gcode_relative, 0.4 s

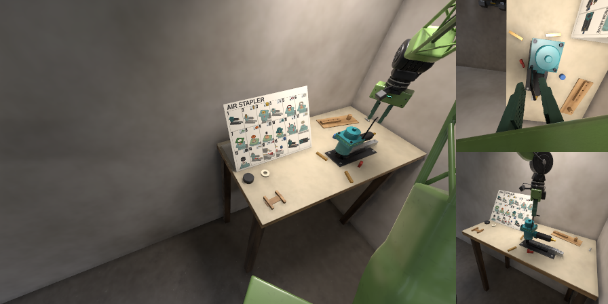R 836 -52 227, -4 1 -100, 37 93 -1, 26. Base. Head 23 45. Camera 14 227 692, 65 28 -71, 40 -92 0

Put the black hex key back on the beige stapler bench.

G91 G1 X2.8 Y5.0 Z13.1 A5.5 B11.3 C23.8 S22.0
